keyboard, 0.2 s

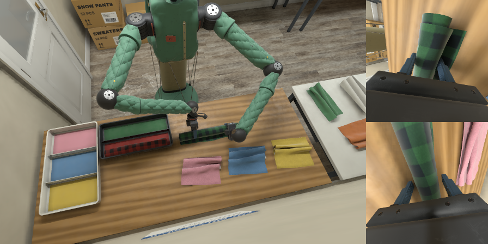R 85 1236 498, 11 84 -53, 17 -54 -82, 72. L 319 1238 537, -12 81 57, 18 58 -80, 53. Base. Camera 1272, 1 90 43, 100 -1 0

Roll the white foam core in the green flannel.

R> f1 k2 l1 L> s1 i3 j1 x5
